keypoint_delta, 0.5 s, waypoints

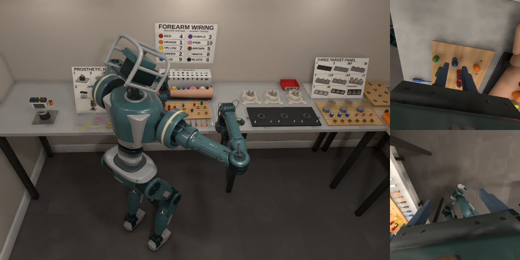R 212 1098 1043, 0 100 0, 15 0 -99, 110. L -132 1247 1473, 0 100 0, -4 0 100, 29. Base. Camera 2120, 4 71 71, 100 -6 0

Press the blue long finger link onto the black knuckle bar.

L499540501501499500501500500 B500500500
